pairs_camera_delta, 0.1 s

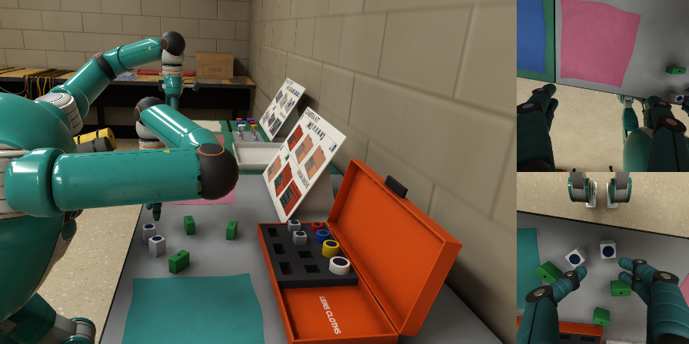R -251 88 970, -5 94 33, -33 -33 88, 45, tips 0 -32 146, 12 30 147, -12 30 146. L -260 -147 1222, -6 94 34, 27 34 -90, 126, tips 0 75 145, 12 -74 147, -12 -74 147. Base. Camera 518, 5 -94 -34

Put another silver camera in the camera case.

R: position x=-18 y=+2 z=+4 rotation rx=+0.1 ry=-0.2 rz=+0.1 grip=-1 thumb thumb_x=+0 thumb_y=+1 thumb_z=+0 index index_x=+0 index_y=+0 index_z=+0 middle middle_x=+0 middle_y=+0 middle_z=+0 | L: position x=+0 y=+0 z=+0
